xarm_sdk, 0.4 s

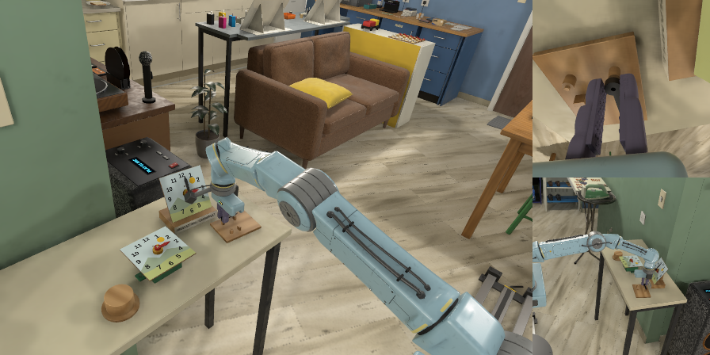R 767 -89 38, 0 0 -100, 99 -15 0, 14. Base. Camera 156 480 729, 53 -65 -55, -73 -68 10
arm.set_servo_cartesian([767.4, -88.7, 38.3, -180.0, 0.2, 81.5])
arm.set_gripper_position(163)
base.move(0.0, 0.0, 0.0)

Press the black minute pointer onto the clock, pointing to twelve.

arm.set_servo_cartesian([763.6, -41.4, 69.3, -180.0, 0.1, 102.2])
arm.set_gripper_position(0)
base.move(0.0, 0.2, 0.0)
